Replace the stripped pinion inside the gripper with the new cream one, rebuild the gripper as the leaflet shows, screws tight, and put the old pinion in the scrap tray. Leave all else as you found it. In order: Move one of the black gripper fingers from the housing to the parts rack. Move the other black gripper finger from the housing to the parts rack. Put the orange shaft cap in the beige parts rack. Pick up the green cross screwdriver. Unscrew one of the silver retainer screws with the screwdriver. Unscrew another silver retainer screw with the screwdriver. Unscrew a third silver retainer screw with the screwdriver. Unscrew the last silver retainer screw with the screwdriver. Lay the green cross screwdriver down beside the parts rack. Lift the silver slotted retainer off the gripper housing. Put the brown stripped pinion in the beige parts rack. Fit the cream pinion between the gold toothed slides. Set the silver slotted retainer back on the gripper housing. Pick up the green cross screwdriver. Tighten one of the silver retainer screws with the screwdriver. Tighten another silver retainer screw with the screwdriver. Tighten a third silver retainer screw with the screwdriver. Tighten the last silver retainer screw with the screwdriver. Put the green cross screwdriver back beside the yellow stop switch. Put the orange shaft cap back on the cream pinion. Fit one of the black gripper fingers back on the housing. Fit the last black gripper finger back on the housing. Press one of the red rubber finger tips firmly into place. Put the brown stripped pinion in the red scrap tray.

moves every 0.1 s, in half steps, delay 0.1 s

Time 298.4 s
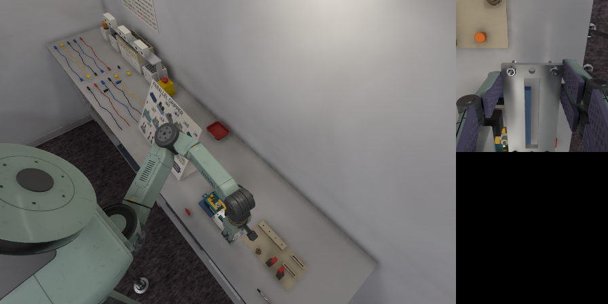C554 R513737333500600499424500435057e452687400

R468502597
R469506596
R472510585
R482516561
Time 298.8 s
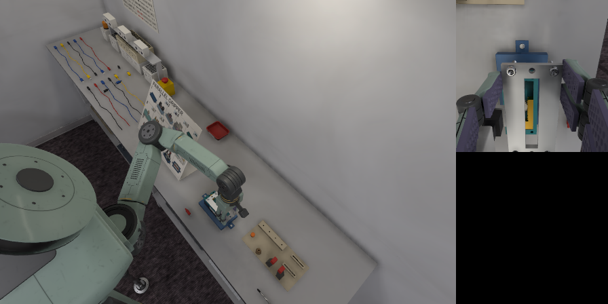C554 R506737352500600499424500435057e436692407

R489520536e468502504
R495526514e480484498
R498528503e490488497
R500518500e494498501
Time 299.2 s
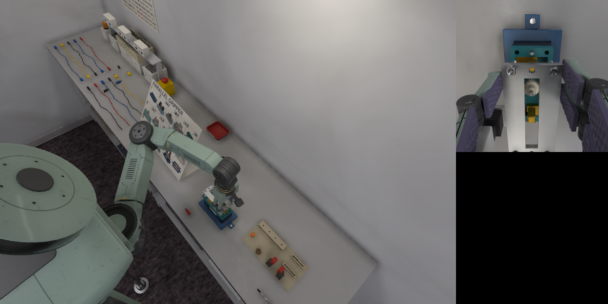C554 R504742361500600499424500435057e427694408

hold
R500500500
hold
hold
R501508498
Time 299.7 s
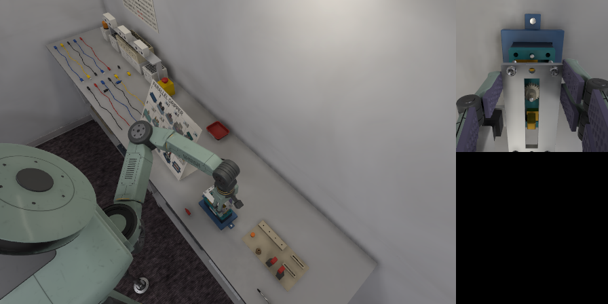C554 R504744361500600500424500435057e427694408

R502520497
R501524498
R500518500
R500508500
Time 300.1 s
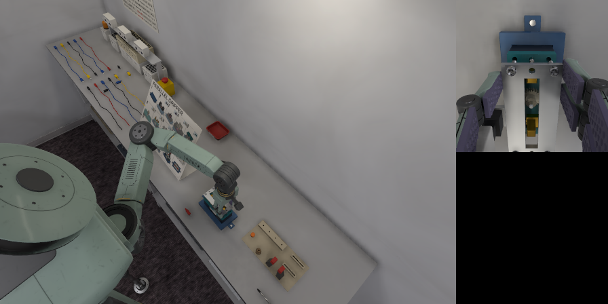C554 R504748361500600500424500435057e427695408

hold
hold
hold
R500502500
R500506500502502501500
